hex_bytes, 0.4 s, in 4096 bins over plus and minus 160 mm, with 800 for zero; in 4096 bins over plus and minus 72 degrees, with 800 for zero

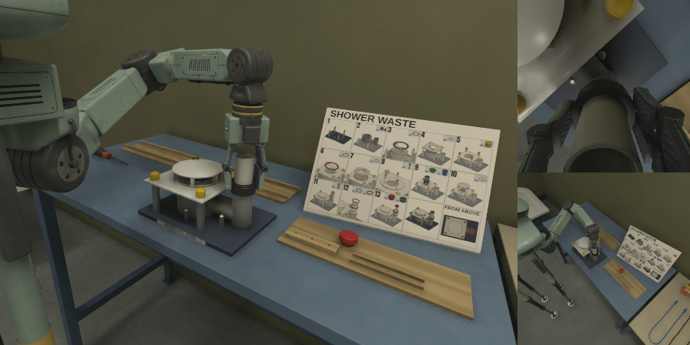R -15 274 627, 0 100 0, 95 0 30, 56. Base. Camera 1252, 3 37 93, 100 -7 0

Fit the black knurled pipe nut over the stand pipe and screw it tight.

8008008008028009649BB800800800
